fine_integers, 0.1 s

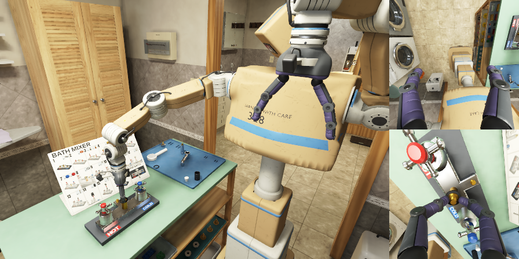R 450 -473 111, 0 0 -100, -50 -86 0, 18, tips 0 -18 145, 0 17 146. L 387 120 595, 1 0 -100, 0 -100 0, 126, tips 0 75 146, 0 -74 147. Base. Camera 832 220 759, -72 -57 -40, -62 78 1
45000,-47272,11138,30327,-8197,-6,1773,0,-1762,14538,0,1671,14618,38662,12005,59485,31408,-26,224,12610,0,7455,14602,0,-7407,14654,0,0,0

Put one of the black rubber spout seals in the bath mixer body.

45026,-47233,10806,30322,-8190,2,268,0,-1165,14396,0,753,14293,38661,12013,59486,31407,-26,208,12610,0,7455,14602,0,-7407,14654,22,-3,0
